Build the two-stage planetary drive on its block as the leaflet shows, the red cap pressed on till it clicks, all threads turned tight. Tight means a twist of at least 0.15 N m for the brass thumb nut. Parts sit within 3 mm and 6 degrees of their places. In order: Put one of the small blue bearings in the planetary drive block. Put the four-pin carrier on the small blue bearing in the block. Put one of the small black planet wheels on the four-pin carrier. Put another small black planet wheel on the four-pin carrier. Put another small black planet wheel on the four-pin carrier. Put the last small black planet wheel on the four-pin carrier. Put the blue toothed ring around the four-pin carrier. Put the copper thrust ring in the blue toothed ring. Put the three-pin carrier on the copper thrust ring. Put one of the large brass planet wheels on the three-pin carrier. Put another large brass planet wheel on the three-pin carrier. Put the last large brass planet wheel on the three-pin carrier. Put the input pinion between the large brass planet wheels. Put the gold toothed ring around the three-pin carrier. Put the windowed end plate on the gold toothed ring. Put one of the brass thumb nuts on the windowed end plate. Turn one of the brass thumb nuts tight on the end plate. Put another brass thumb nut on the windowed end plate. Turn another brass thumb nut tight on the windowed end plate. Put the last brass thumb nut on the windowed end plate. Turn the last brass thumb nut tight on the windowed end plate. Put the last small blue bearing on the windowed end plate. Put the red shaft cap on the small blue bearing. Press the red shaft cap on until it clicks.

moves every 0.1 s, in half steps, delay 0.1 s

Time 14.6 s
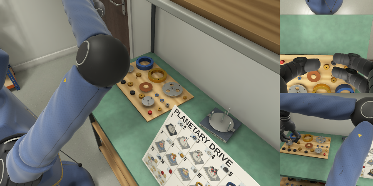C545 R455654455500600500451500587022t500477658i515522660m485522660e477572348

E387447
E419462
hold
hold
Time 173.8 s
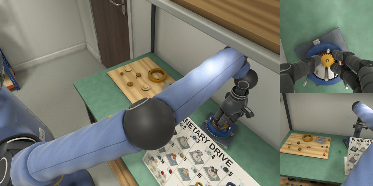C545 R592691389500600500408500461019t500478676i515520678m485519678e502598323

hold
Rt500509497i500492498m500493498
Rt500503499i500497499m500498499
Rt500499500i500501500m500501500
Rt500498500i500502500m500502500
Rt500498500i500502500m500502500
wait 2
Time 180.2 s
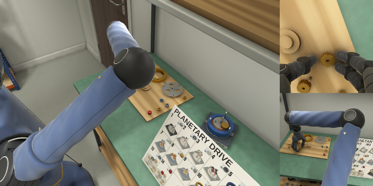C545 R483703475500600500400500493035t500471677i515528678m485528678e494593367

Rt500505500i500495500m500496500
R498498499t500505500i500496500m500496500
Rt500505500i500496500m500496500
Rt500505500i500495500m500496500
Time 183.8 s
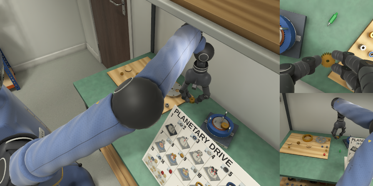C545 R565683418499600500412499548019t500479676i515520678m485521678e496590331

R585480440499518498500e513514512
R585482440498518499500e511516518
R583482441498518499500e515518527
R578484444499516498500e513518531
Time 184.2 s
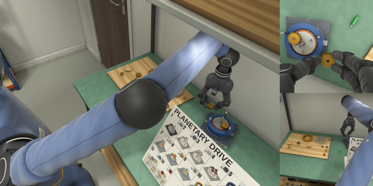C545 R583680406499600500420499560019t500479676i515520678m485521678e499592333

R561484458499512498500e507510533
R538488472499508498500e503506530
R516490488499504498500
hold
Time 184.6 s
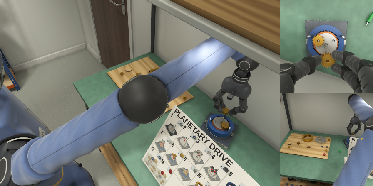C545 R593678399499600500424499565019t500479676i515520678m485521678e499593338

hold
hold
R499514502
R499530502
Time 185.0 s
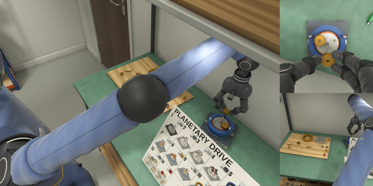C545 R593679399500600500424500565019t500479676i515520678m485521678e499593337

R498538499
R498534499
R496518501
hold
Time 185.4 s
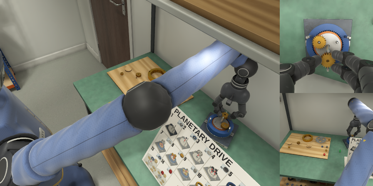C545 R594686399500600500424500565019t500479676i515520678m485521678e502596334

hold
hold
R498510499
R496520499
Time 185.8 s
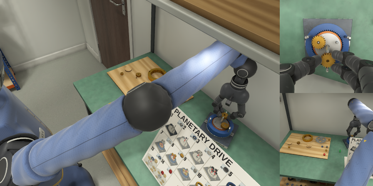C545 R594687399500600500424500565019t500479676i515520678m485521678e502597334

R496522499
R498514501
R498506501
hold
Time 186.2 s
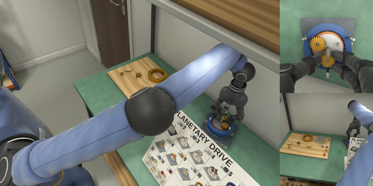C545 R593691399500600500424500565019t500479676i515520678m485521678e503598332

hold
Rt500509497i500493498m500492498
Rt500503499i500497499m500497499
Rt500499500i500501500m500501500
Rt500498500i500502500m500502500
Rt500498500i500502500m500502500
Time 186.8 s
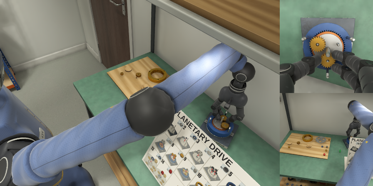C545 R593691399500600500424500565022t500477677i515521678m485522678e503599332

hold
R498496501
R498486501i500501500
R498474501i500501500
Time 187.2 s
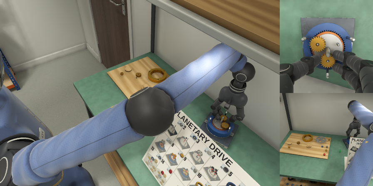C545 R593691399500600500424500565025t500476676i515522678m485524678e503598333

R496454501
R496444499t500499500
R496450501i500501500
R498464501
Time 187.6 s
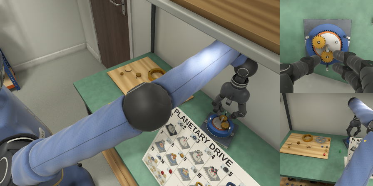C545 R593682399500600500424500565025t500475676i515523678m485524678e500595335

R498480501
Re500500515
hold
hold
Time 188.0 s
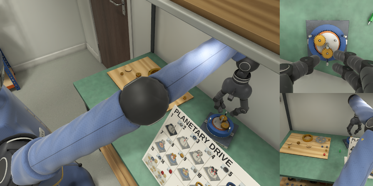C545 R593679399500600500424500565026t500475677i515524678m485524678e499593337

R484500512t500495500i500504500m500505500
R468502528500502500500t500493500i500507500m500507500
R448504549
R430506566500502500500
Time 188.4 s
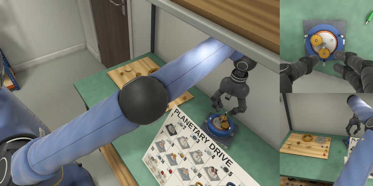C545 R590680403500600500424500565035t500470677i515528678m485528678e499593336

R418508576500502500500e497496503
R417508579500504500500e497496510
R417506579e500498515
R417508579502502501500e499498518
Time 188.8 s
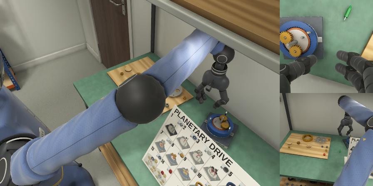C545 R573682418501600499426501567040t500468677i515531678m485531678e497591337

R418508577502502501500e486486527
R418508577501504502500e486486533
R417506579e494494534
R417510579502502501500e500504534
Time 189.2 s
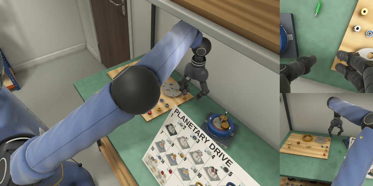C545 R556684435500600499427501569040t500468677i515531678m485531678e494587343

R418510577502504501500e502508536
R418508577e500508540
R418508577502502501500e501506544
R418508577502502501500e500508548
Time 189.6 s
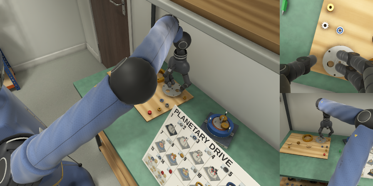C545 R540687451501600500429501570040t500468677i515531678m485531678e493587351

R418508577501502502500e499510552
R418510577501504502500e497510558
R417510579
R417508579500502500500
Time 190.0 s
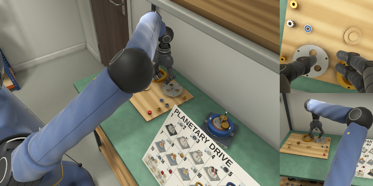C545 R523689467500600500430500572040t500468677i515531678m485531678e491588363

R418508577500502500500
R418510577502504501500e487510565
R420510576
R424506573502502501500e472500565
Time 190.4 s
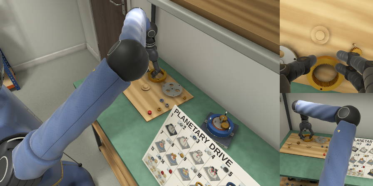C545 R506691484500600500432500573040t500468677i515531678m485531678e488589376

R439506557e465490552
R457502537e474492536
R480500517e491500516
Re503506505
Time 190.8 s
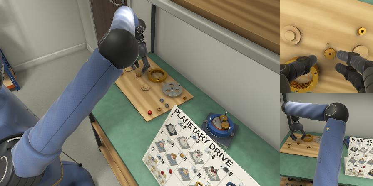C545 R495693494500600500432500574040t500468677i515531678m485531678e482587384

hold
hold
R496508501500510500500
R496522501500516500500
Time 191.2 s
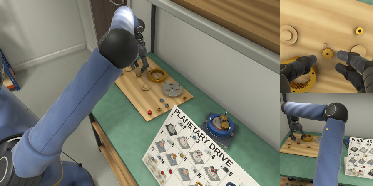C545 R495693494500600500433500574040t500468677i515531678m485531678e482588384

R498538499500514500500
R498544499500508500500
R496540501
R498526501
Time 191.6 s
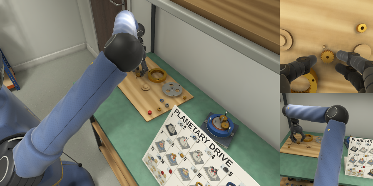C545 R495701494500600500439500580040t500468677i515531678m485531678e487593385

R498510501
hold
hold
Rt500504500i500496500m500495500
R498498499
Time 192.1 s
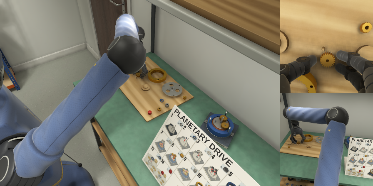C545 R495704494500600500439500580040t500468676i515531678m485531678e487594385

Rt500505500i500496500
Rt500505500i500496500m500495500
R496498501t500505500i500496500m500496500
Rt500505500i500496500m500496500
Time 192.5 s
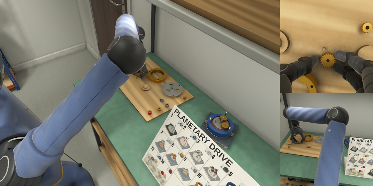C545 R495703494500600500439500580030t500473677i515526678m485525678e487594385

Rt500505500i500496500m500496500
R498498501t500505500i500496500m500496500
Rt500505500i500496500m500495500
Rt500500499i500499500m500501500
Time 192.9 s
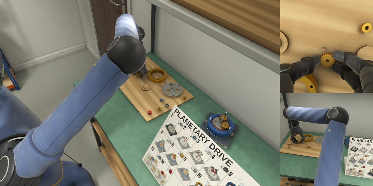C545 R495703494500600500439500580022t500477677i515522678m485521678e487594385

Rt500506498i500497499m500496499
Rt500511496i500494498m500493497
Rt500515495i500491497m500489496
Ri500491497
Ri500490496m500489496
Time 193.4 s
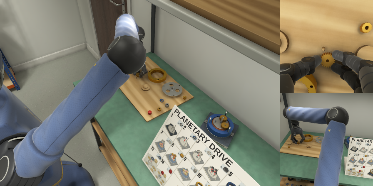C545 R495703494500600500439500580019t500479676i515521678m485521678e488594385

R498494501
R498490501i500490497
R498484499
R499476498e492488500
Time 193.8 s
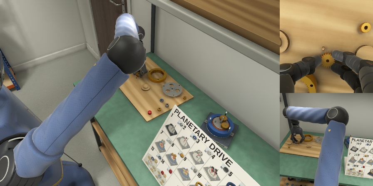C545 R495702494500600500439500580019t500479676i515521678m485521678e487594385

R511468485500504500500e493484488
R526464468500506500500
R548470446500508500500
R561478429500510500500
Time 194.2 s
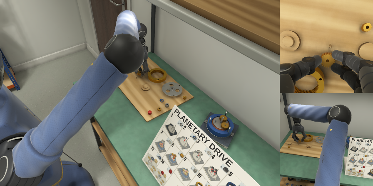C545 R501696488500600500442500582019t500479676i515521678m485521678e487590378

R568482420500510500500e520494435
R568482420498512499500
R568480422499512498500
R568480422498512499500
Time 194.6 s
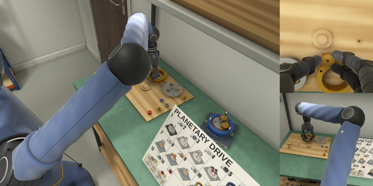C545 R515693471500600500449500586019t500479676i515521678m485521678e492589363

R568482420498512499500e514498440
R568482420498512499500e509496442
R568480420499510498500e509498444
R568480420498510499500e508502446
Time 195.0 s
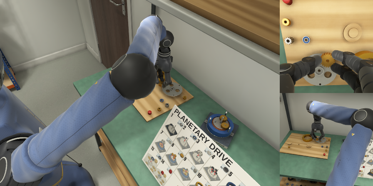C545 R530689454500600500457500590019t500479676i515521678m485521678e494588349

R568482420500512500500e507502450
R568482422498512499500e506502454
R568480420499512498500e505502457
R568480422499512498500e505504462
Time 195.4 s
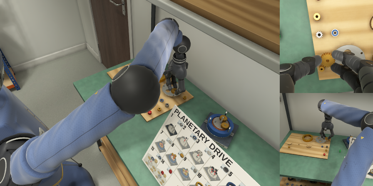C545 R545686437500600500465499593019t500479676i515521678m485521678e495588338

R568482420498512499500e505506464
R568482420498512499500e505506468
R568480420498510499500e504506472
R568480422499510498500e503504476
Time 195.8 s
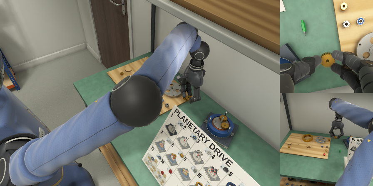C545 R560683420499600500472499596019t500479676i515521678m485521678e495589330

R568480420499512498500e504506478
R568482420499512498500e505508485
R566482422498512499500e507510492
R562482427498510499500e507510496
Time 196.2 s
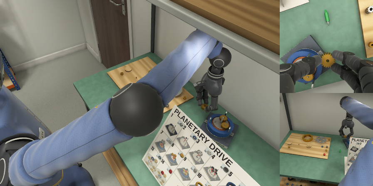C545 R575680404499600500481499598019t500479676i515521678m485521678e496589325

R548484446499508498500e508508500
R530490463499506498500e506508502
R512492483
R502494494
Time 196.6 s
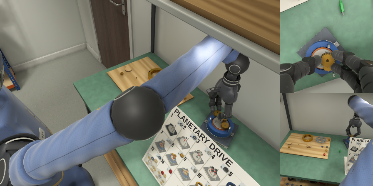C545 R583678395500600500485500599019t500479676i515521678m485521678e496590324

hold
hold
R498514501500498500500
R498528501
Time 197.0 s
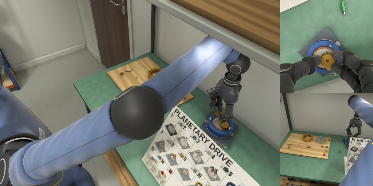C545 R583679395500600500484500599019t500479676i515521678m485521678e496590324

R498538499500498500500
R498534501
R498520501
hold
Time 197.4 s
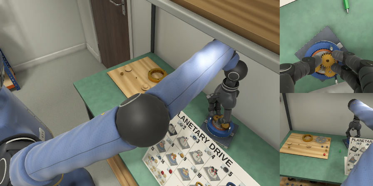C545 R583686395500600500484500599019t500479676i515521678m485521678e499594322

hold
hold
R496508501
R496518501
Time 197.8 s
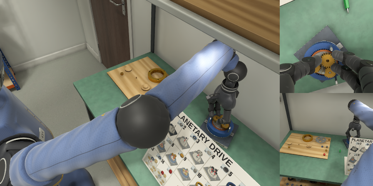C545 R583687395500600500484500599019t500479676i515521678m485521678e499594321

R498520499
R498514501
R498506501
hold
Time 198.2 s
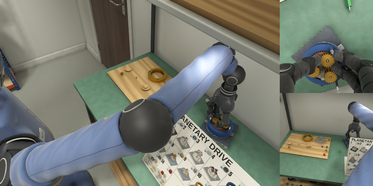C545 R583691395500600500484500599019t500479676i515521678m485521678e500596320

hold
Rt500510497i500492498m500492498
Rt500503499i500497499m500497499
Rt500499500i500501500m500501500
Rt500498500i500502500m500502500
Rt500498500i500502500m500502500
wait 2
R496486501t500499500
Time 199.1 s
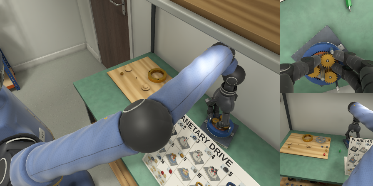C545 R583691395500600500484500599024t500476676i515523678m485523678e501596320

R496474501e494490513
R498456501
R498446501t500499500
R498450499
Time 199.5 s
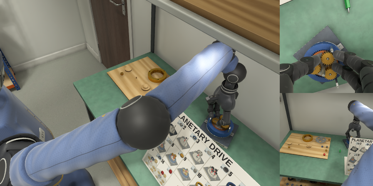C545 R583685395500600500483500599025t500476677i515523678m485523678e498592322

R498464499
R498480501i500501500m500501500
hold
hold
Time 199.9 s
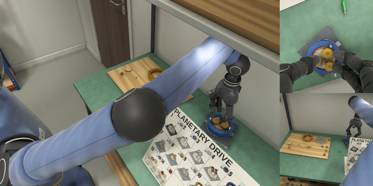C545 R583679395500600500484500599026t500475677i515524678m485524678e497591324

hold
R496484501t500503499i500498499m500498499
R490476505500502500500t500509497i500493498m500493498
R471484518500508500500t500504499i500497499m500497499
R453502532500514500500t500509497i500493498m500492498
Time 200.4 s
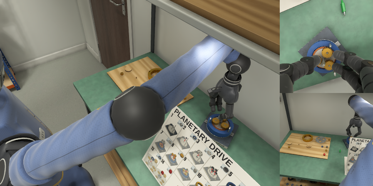C545 R582676395500600500485500599018t500480675i515521677m485521677e496589324

R436514545500520500500t500495502i500503501m500503501e500500492
R425520555500524500500e488486498
R417522558500524500500i500504502e492488500
R415522558500524500500m500502501e503502497
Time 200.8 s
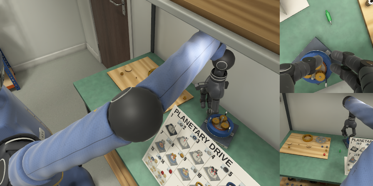C545 R569680405500600500500500600021t500477676i515522677m485521677e493587323

R420524557502526501500e512514495
R420526557502526501500e513516500
R418524557501526502500e513516504
R418522557501524502500e515516511
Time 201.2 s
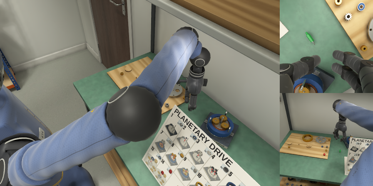C545 R552686417501600499518500598024t500476677i515523678m485523678e495588323

R420522557502524501500e515516513
R423522554502524501500e514516517
R440516540501518502500e512514516
R461510526501512502500
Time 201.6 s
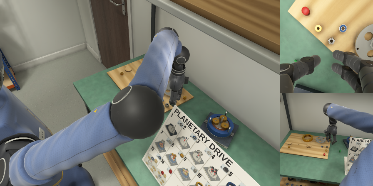C545 R536691428501600500535500594024t500476677i515522678m485523678e497590326

R481502513
hold
hold
R498498499
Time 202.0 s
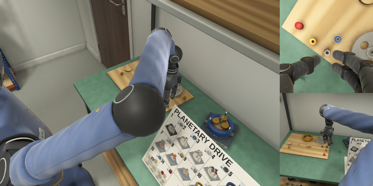C545 R533692430500600500539500592024t500476677i515522678m485523678e497591327

hold
hold
R493512502
R491530503
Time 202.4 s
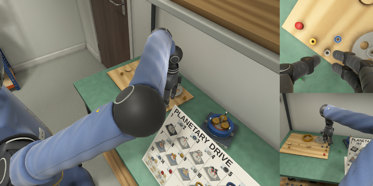C545 R532693431500600500538500592024t500476677i515522678m485523678e498592326

R493544502
R496546501e519522499
R496536501
R496522501
